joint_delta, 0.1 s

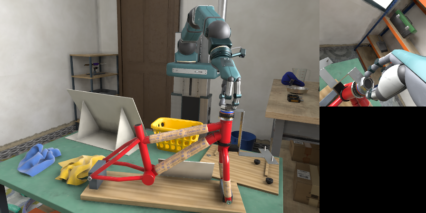R joints -26 63 46 34 0, 756 352 1071, -1 0 -100, 90 43 0, 11, tips 3 27 125, 27 62 126, 6 44 70. Torso joints 757. Base. Camera 1446 432 1234, -89 -39 -26, -40 91 2

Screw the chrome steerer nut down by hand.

R500499502500500489t514512496i492489495m500500500 B500500500
